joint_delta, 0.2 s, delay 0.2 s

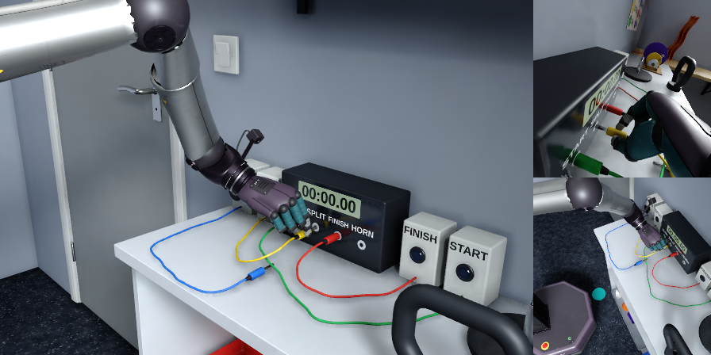R joints 21 79 39 82 57 -76 -15, 674 -93 52, 45 -19 -87, 13 -95 28, 2, tips 16 34 124, 17 57 126, 7 45 64, -10 43 57, -22 41 52. Torso joints 768. Camera 72 -801 469, 56 76 -32, 81 -59 0

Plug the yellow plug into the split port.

R491507502474505505486498t503513495i501487495m500500499r500500499l500500500
